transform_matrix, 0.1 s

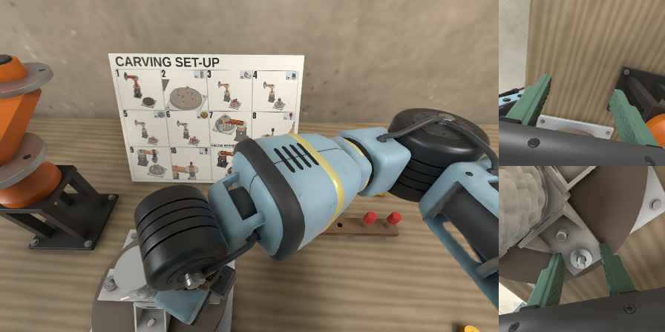R 290 64 66, 0 0 -100, 90 -44 0, 40. L 261 480 207, 1 1 -100, 100 -2 1, 68. Base. Head 0 50. Camera 209 0 468, 64 0 -77, 0 -100 0
right matrix: 0.439 0.899 0.002 0.290 0.899 -0.439 0.003 0.064 0.004 0.001 -1.000 0.066; gripper: 0.040
left matrix: 0.016 1.000 0.006 0.261 1.000 -0.016 0.006 0.480 0.007 0.006 -1.000 0.207; gripper: 0.068
base: 0.000 0.000 0.000
head: -0.001 0.873

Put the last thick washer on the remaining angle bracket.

right matrix: 0.439 0.899 0.000 0.290 0.899 -0.439 0.006 0.064 0.006 -0.002 -1.000 0.064
left matrix: 0.016 1.000 0.006 0.262 1.000 -0.016 0.006 0.480 0.007 0.006 -1.000 0.207
head: 0.001 0.873
